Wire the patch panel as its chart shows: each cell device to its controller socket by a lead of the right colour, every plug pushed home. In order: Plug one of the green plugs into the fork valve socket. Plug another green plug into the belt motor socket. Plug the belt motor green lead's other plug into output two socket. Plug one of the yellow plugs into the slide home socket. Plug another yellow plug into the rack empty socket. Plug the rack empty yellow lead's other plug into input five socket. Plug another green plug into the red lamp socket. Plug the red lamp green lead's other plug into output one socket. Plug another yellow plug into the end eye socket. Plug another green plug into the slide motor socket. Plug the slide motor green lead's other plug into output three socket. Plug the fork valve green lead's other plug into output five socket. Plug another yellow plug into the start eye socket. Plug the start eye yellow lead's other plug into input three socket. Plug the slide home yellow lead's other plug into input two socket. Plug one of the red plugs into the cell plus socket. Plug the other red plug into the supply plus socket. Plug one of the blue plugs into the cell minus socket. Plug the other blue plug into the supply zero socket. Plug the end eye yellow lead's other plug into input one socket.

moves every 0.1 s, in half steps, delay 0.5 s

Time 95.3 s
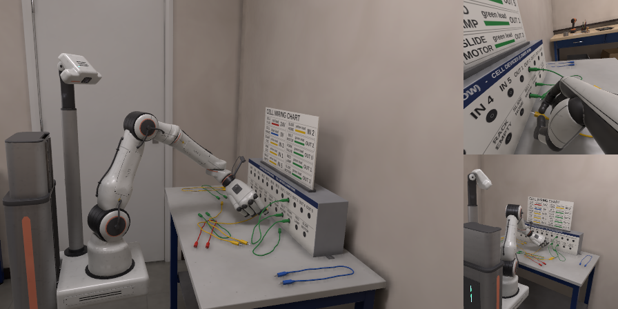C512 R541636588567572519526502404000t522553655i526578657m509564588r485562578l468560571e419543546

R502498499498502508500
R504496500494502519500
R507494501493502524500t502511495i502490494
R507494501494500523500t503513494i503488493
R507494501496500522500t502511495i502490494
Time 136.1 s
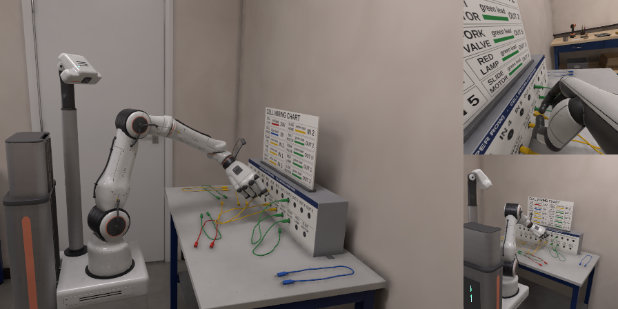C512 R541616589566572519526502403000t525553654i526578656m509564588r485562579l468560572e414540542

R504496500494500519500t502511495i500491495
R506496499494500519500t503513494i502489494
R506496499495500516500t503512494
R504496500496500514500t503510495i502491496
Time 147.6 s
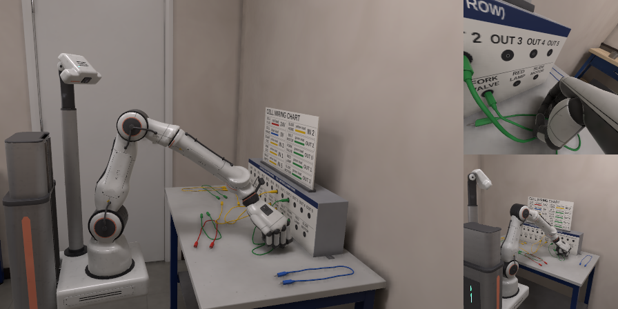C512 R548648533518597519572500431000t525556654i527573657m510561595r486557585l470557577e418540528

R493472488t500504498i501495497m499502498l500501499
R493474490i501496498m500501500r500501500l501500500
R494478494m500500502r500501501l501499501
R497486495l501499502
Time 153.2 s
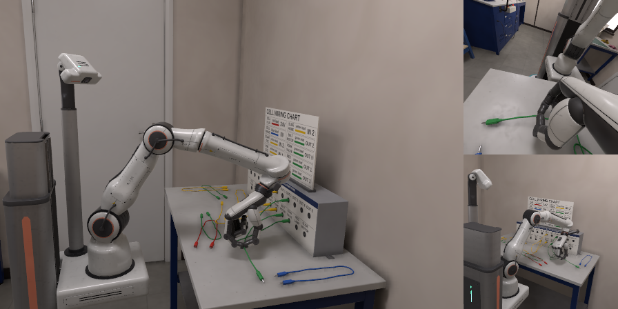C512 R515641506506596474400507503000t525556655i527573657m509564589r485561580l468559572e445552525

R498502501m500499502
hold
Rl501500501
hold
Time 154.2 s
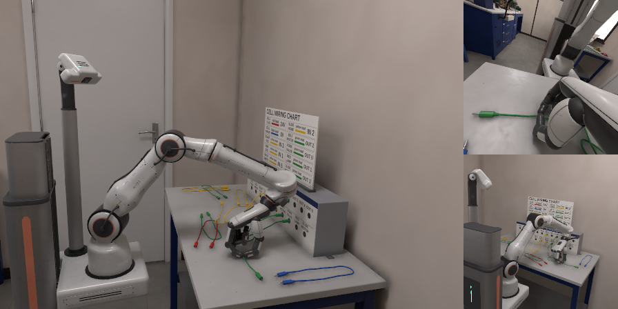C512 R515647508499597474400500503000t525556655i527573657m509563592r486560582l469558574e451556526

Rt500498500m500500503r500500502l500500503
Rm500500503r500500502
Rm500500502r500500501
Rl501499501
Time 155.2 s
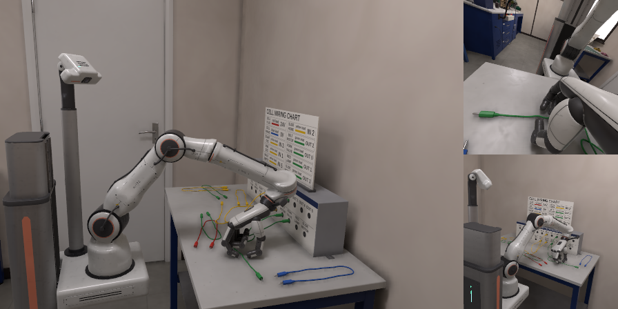C512 R515647508499597474400500503010t524545655i525589657m509562605r486557594l470555584e451556526

R499472532
R499480528
R499490519
R498494510
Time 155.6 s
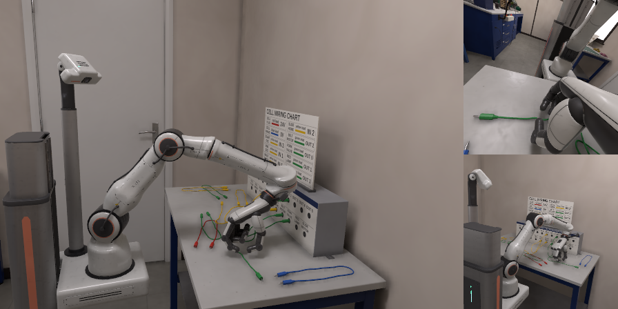C512 R515641510499597474400500503010t524545655i525589657m509562605r486557594l470555584e449555527

hold
R498496501
hold
R498498501
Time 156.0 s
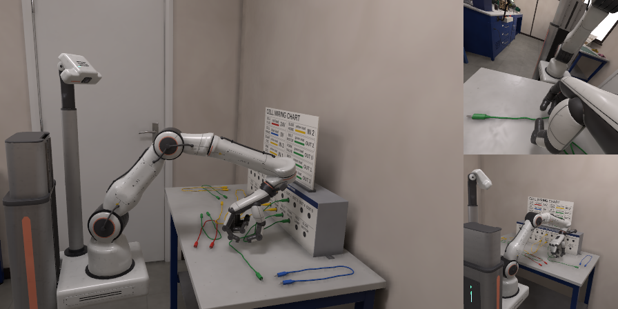C512 R515636516499597474400500503010t524545655i525589657m509562605r486557594l470555584e449554529

hold
hold
hold
hold
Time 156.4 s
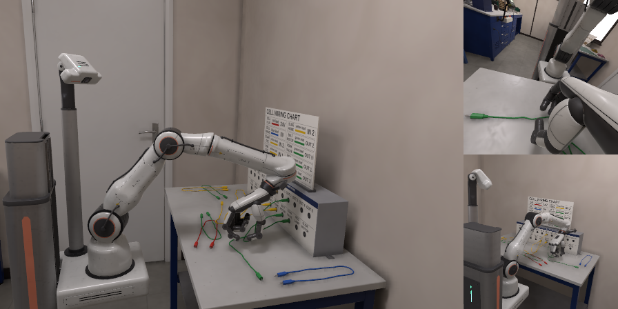C512 R515636516499597474400500503010t524545655i525589657m509562605r486557594l470555584e449554529

R497498499504496500500
R496496500509492500500
R492492502517486498500
R492490502521478498500
R492490502526474497500
R493492504526474497500
R492492502526474497500
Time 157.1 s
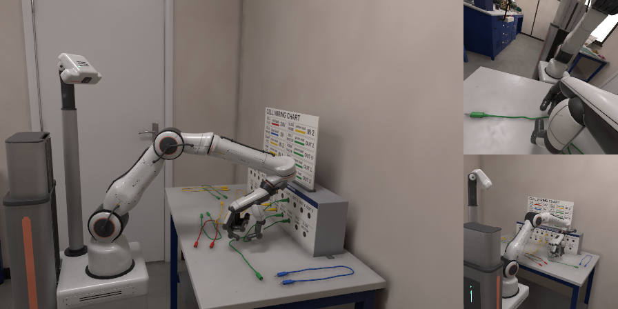C512 R515636517500597477400500500010t524545655i525589657m509562605r486557594l470555584e448554529

R492492502528474497500
R494492501527474495500
R494492501524474494500
R494492501524474494500
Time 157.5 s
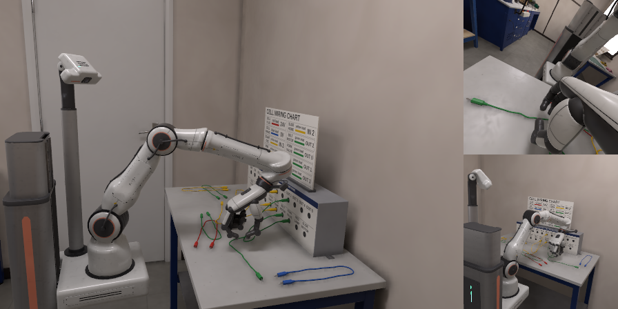C512 R514634518504600496402504482010t524545655i525589657m509562605r486557594l470555584e442550527

R494492501526474493500
R494494501525474491500
R494494501525474491500
R494496501522474490500
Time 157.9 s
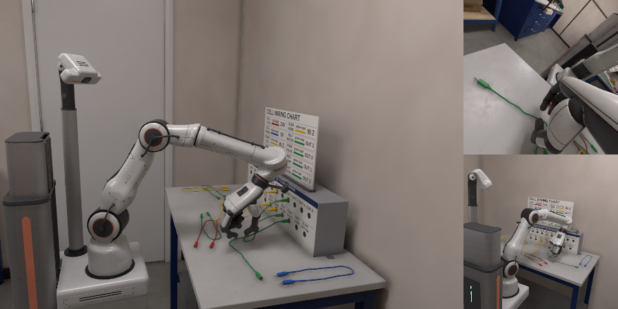C512 R513633520506598517408512463010t524545655i525589657m509562605r486557594l470555584e436547525

R494496501522474490500
R494494501521474489500
R496494502521472489500
R496496502520472487500
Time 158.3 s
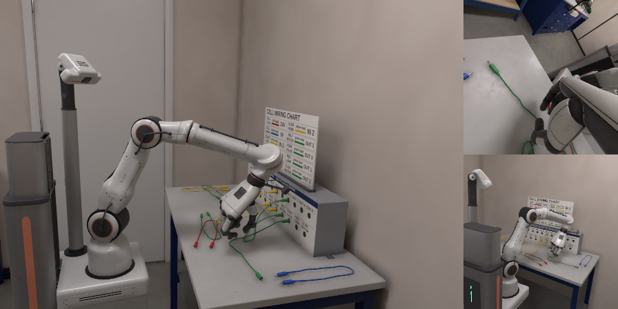C512 R512632522506592538418526449010t524545655i525589657m509562605r486557594l470555584e431544523

R496496502519474485500
R495494503519474485500
R495494503519472485500
R496496505518472483500
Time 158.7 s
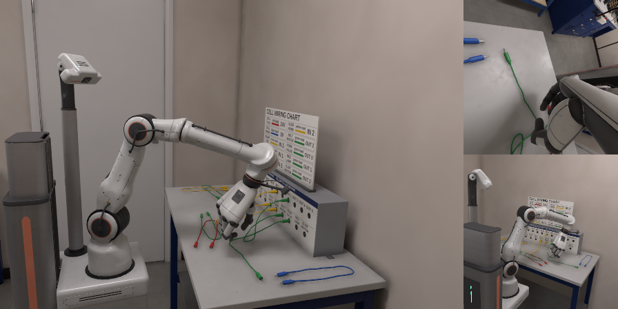C512 R511631523503584554433542439010t524545655i525589657m509562605r486557594l470555584e426542522

R497496504516474483500
R497496504515474481500
R497496504515472481500
R496496505515472481500
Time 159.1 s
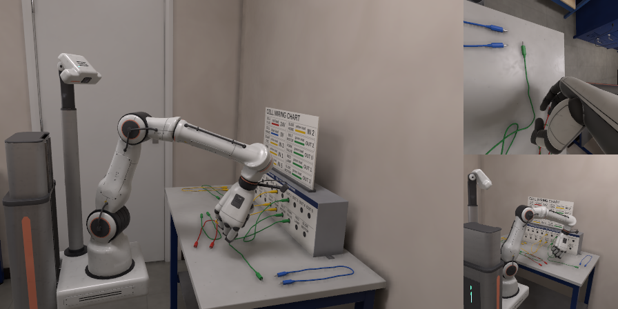C512 R510629524499574567453558434010t524545655i525589657m509562605r486557594l470555584e422541521

R496494505512474480500
R496494505511474478500
R497494506510474476500
R497494506508474477500
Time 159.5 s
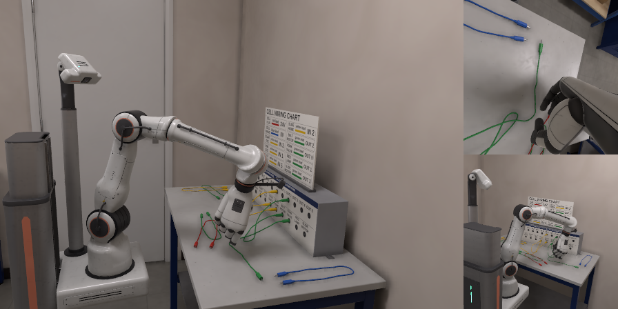C512 R510628526493566575476572435010t524545655i525589657m509562605r486557594l470555584e418540520

R497494506508474477500
R497494506507474476500
R497494506506474474500
R495492507505474475500
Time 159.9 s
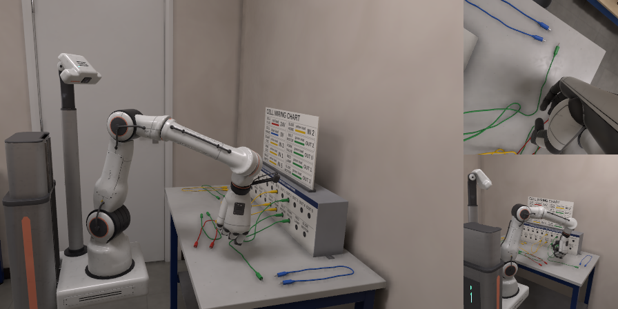C512 R509627527486560579503580439010t524545655i525589657m509562605r486557594l470555584e414539520

R495492507502476474500
R495492507501476472500
R496492509501474472500
R496492509499474473500
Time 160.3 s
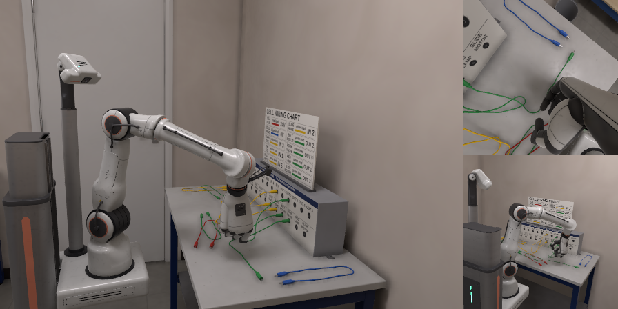C512 R508626529480559579530580448010t524545655i525589657m509562605r486557594l470555584e409538521

R496492509499476473500
R494490510497478472500
R493490508497478472500
R492490511495478473500
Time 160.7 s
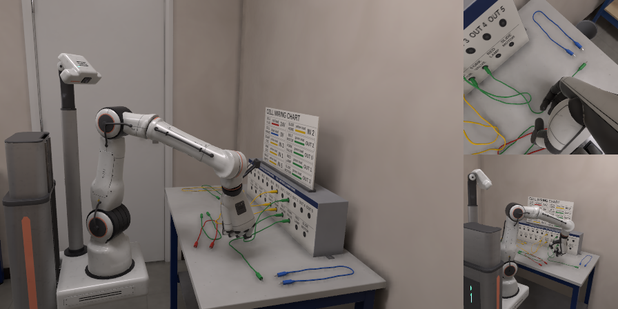C512 R507625530477561575552573456010t524545655i525589657m509562605r486557594l470555584e405537522

R494490510494478472500
R492490511493478470500
R491490509492480472500
R492490511489480472500
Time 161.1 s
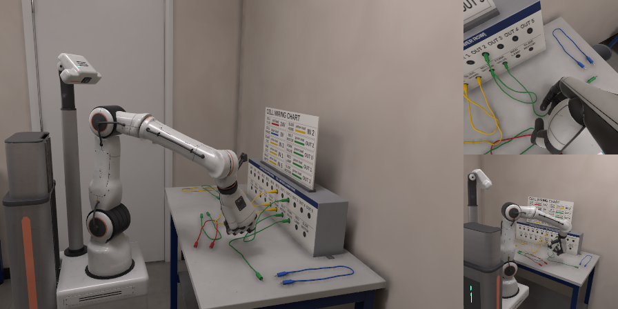C512 R506623532476569569576557469010t524545655i525589657m509562605r486557594l470555584e397537524

R493490513489480472500
R491490514488480473500
R489490513488480473500
R489490513488482473500
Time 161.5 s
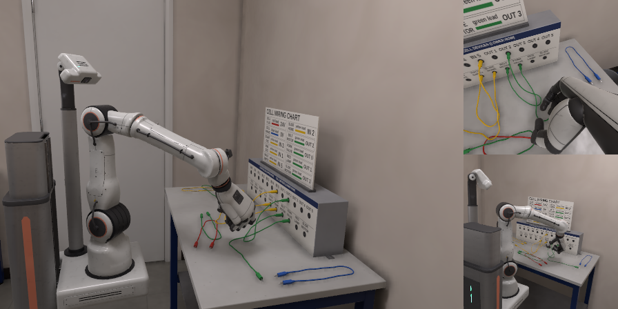C512 R505622534481577561591537481010t524545655i525589657m509562605r486557594l470555584e389537526

R490490512487484475500
R493492508491488482500
R497496506495492491500
R497498504499496494500
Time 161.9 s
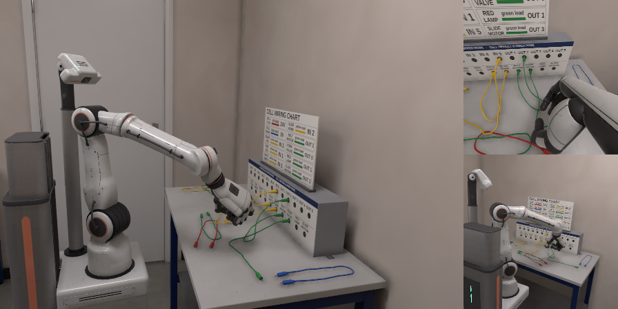C512 R504620536490586550599516494010t524545655i525589657m509562605r486557594l470555584e380538529

R498498501
R500498500500500500500
hold
R500500500
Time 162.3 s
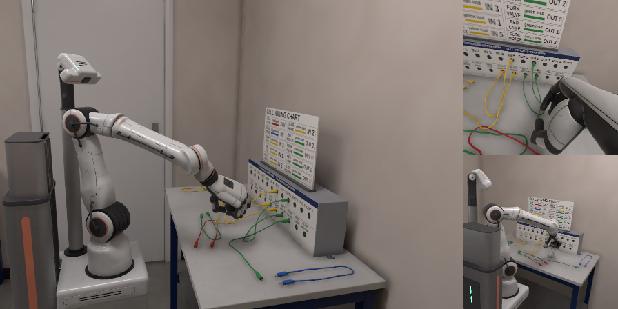C512 R503619538497590543600502503010t524545655i525589657m509562605r486557594l470555584e374539530

hold
hold
hold
R500500500
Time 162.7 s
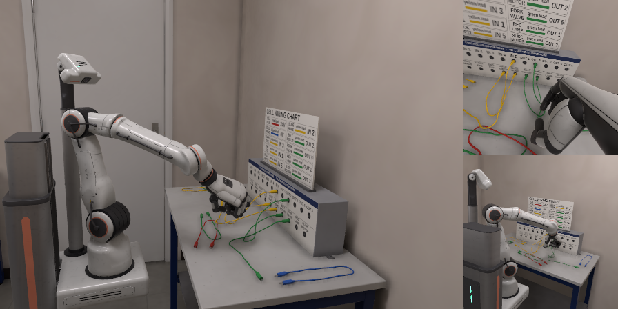C512 R503619538498591542600500504010t524545655i525589657m509562605r486557594l470555584e373540530

hold
R501500502
hold
R500500500
hold
B499503500
B497513500
B495527500
B492540500
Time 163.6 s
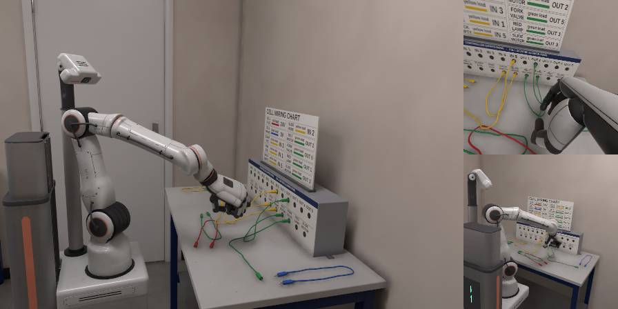C512 R503619539498591542600500504010t524545655i525589657m509562605r486557594l470555584e373540530

B490549500
B489556500
B489559500
B489556500
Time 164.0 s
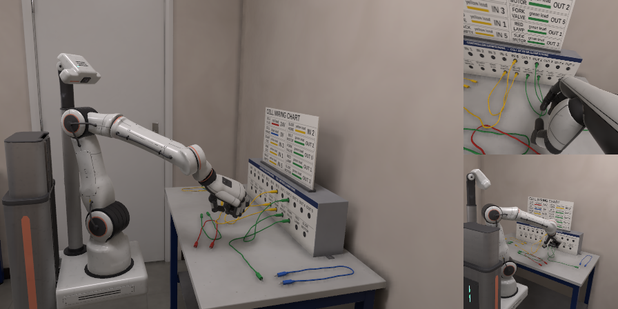C512 R500619543498590543600500504010t524545655i525589657m509562605r486557594l470555584e370540535

B490551500
B491544500
B493532500
B496518500
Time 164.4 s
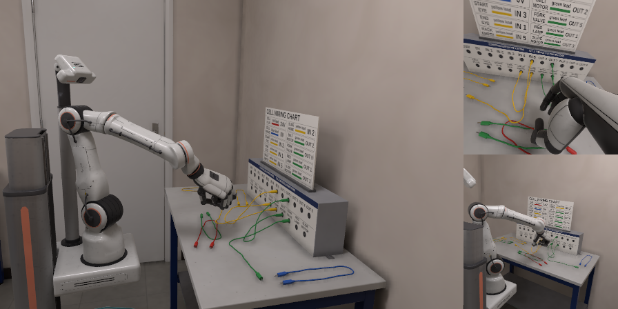C512 R486619564498591542600500504010t524545655i525589657m509562605r486557594l470555584e357540556

hold
hold
hold
hold
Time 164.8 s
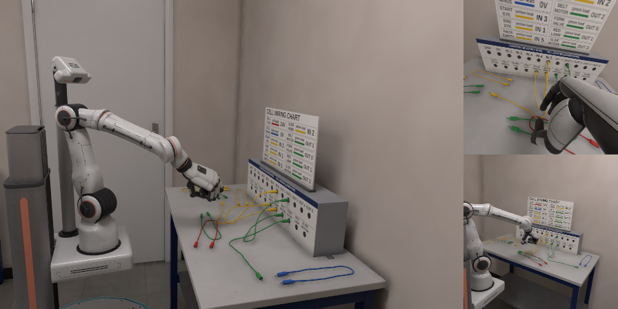C512 R476619580499591542600500504010t524545655i525589657m509562605r486557594l470555584e348540569

R498510501
R497522504500498500500
R495538507500496500500
R494550510500496500500
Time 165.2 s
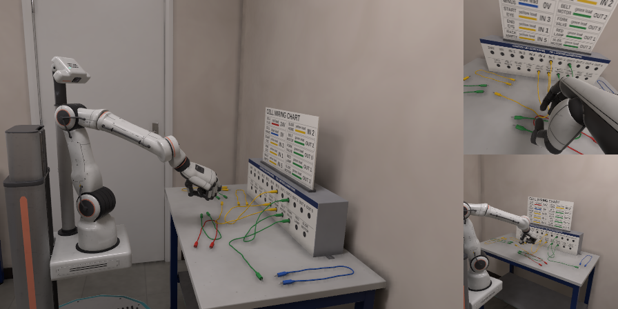C512 R475619581498591542600500504010t524545655i525589657m509562605r486557594l470555584e345540573

R495556512500496500500
R494552514500496500500
R495538512
R498522508
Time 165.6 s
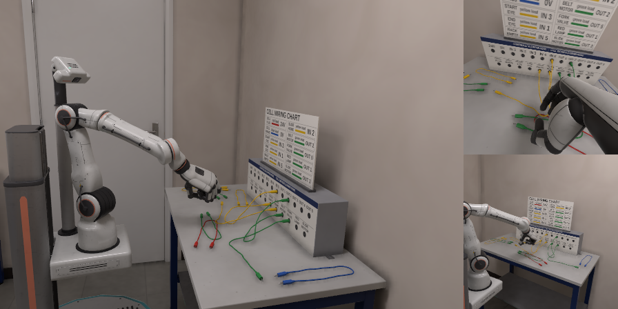C512 R474624582498591542600500505010t524545655i525589657m509562605r486557594l470555584e347539573

R498510505
R500506504
hold
hold
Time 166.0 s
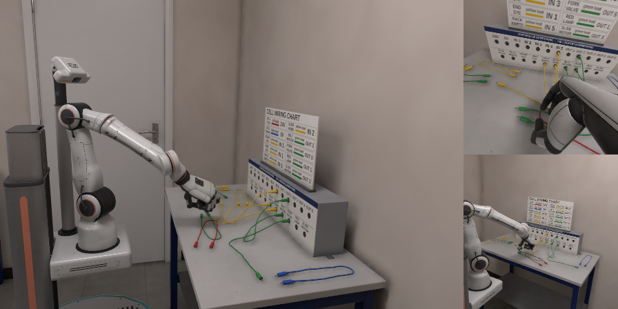C512 R473634585496591542600501508010t524545655i525589657m509562605r486557594l470555584e350539572

hold
R498508508
R497516520
R496528531
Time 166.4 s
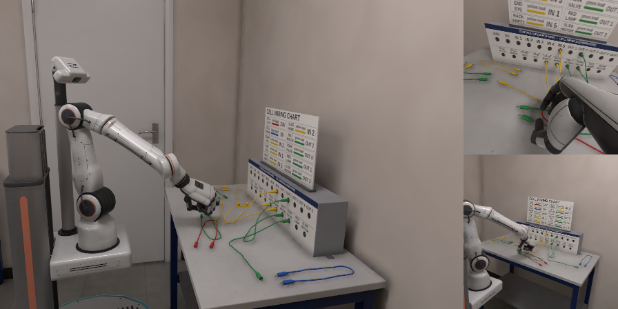C512 R473637586496591542600501508010t524545655i525589657m509562605r486557594l470555584e351538571

R497536538
R496538531501500497500
R498532517501500497500
R498524505
R499518503
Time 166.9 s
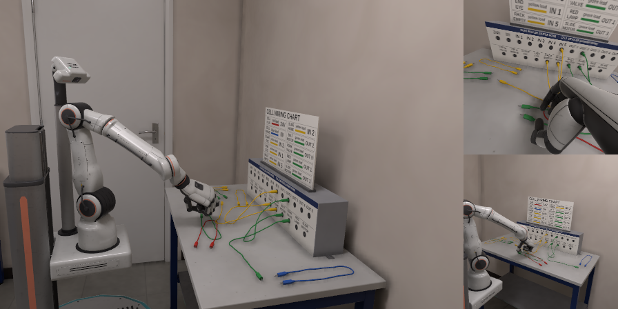C512 R473639589496591542600501508010t524545655i525589657m509562605r486557594l470555584e351538570

hold
hold
hold
Rt500504500i500495500
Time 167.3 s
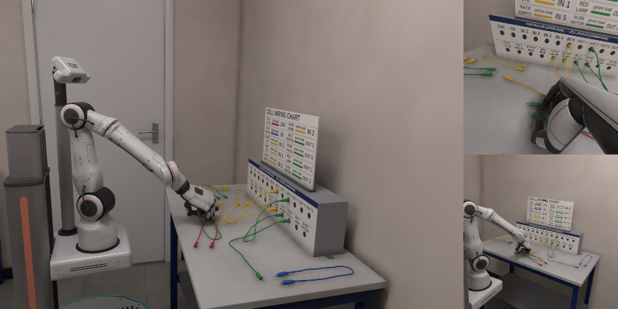C512 R472647595496591542600500508010t524545655i525589657m509562605r486557594l470555584e354538569

hold
hold
Rt500502501i501496501
Rt500502501i501496501
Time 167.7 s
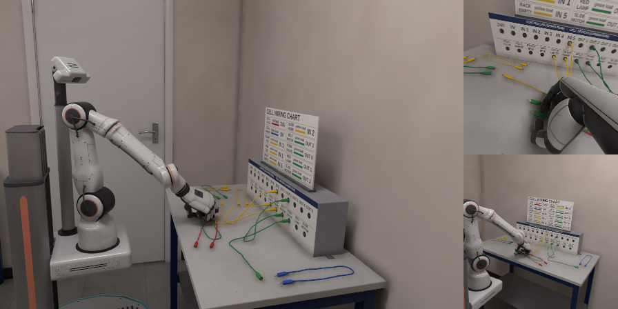C512 R472648595497591542600500508009t524545654i525588656m509562605r486557594l470555584e355538569

Rt499502500i500495500
Rt499503500i500495500
Rt500499500i500499500
Rt500507497i501492496m500500498r500500498l500501499
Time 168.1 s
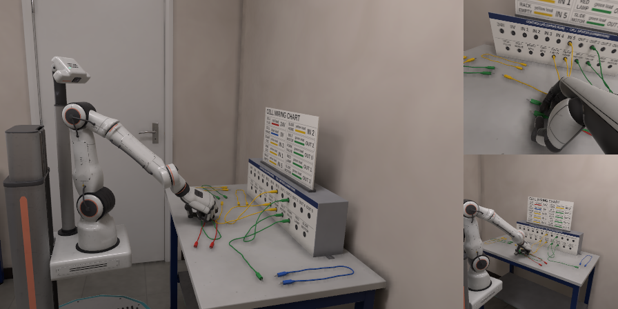C512 R472648595497591542600500508003t525549654i525584656m509562605r486557594l470555584e355538569

Rt502515493i503485492m500499495r500500496l501501496
Rt502521490i504480488r500500496
Rm500500495r500500496l501501496
Rt502521490m500500495r500500496l501501497
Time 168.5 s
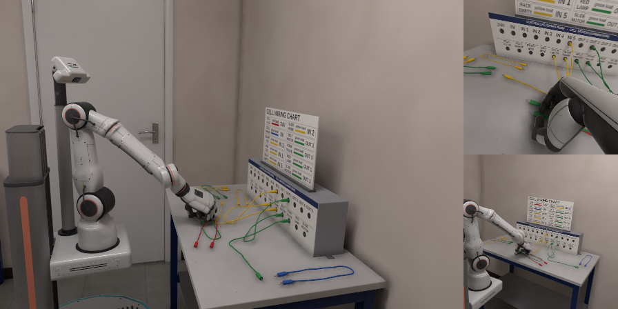C512 R472648595497591542600500508000t525550654i526580657m509562605r486557594l470555584e355538569

Rm500500496r500500496l500501497
Ri503481489m500500496r500501496l500501497
Rm500500496r500501496l500501497
Rm500500496r500501496l500501497
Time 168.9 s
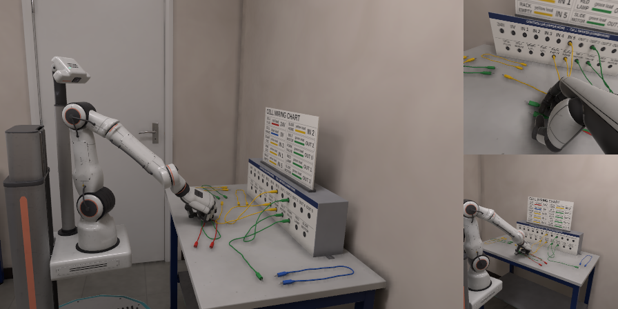C512 R472648595497591542600500508000t525552654i527577656m509561600r486557589l470556580e355538569

R499502498t503521489m500501496r499501496l500501497
R499496498
R500488500m500502498r499502498l500501498
R500478500t503520490i503482489m500502498
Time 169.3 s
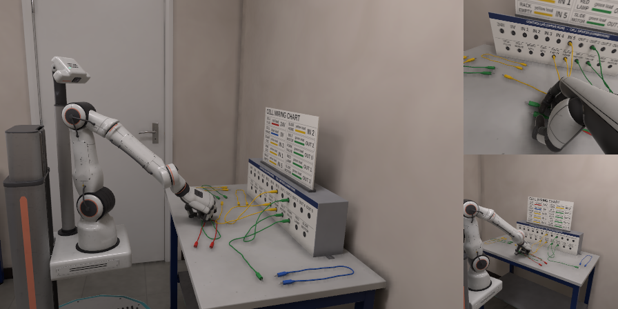C512 R472648595497591542600500508000t525552654i527577656m509561594r486558584l470558576e354538569

R502462499t502516492i502486492m500502498r500502498
R504444495501504502500t501511495i501490495m500501498r500502498l500501499
R506424494501508502500t502512494i502489494l500500499
R509410491503510501500t502515493i503487493
